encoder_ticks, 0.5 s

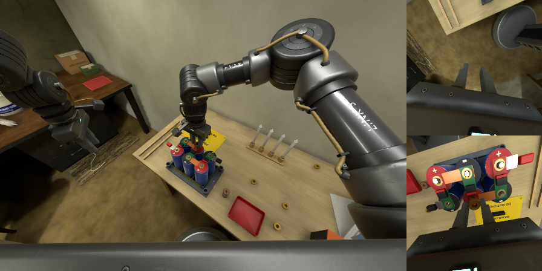R joints 107 -5 -112 90 -66 16 -138, 489 23 202, 0 0 -100, 59 81 0, 27. L joints 134 55 -124 129 -78 20 89, 405 369 303, 0 0 -100, -94 -35 0, 27. Torso joints 804. Base. Camera 127 -1 676, 65 -1 -76, -1 -100 0
3262,1986,772,3074,1293,2235,474,27,3567,2669,635,3513,1166,2280,3065,27,804,0,0,2048

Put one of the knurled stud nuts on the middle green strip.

3260,1988,772,3081,1294,2229,478,0,3567,2669,634,3513,1165,2280,3064,27,804,0,0,2048
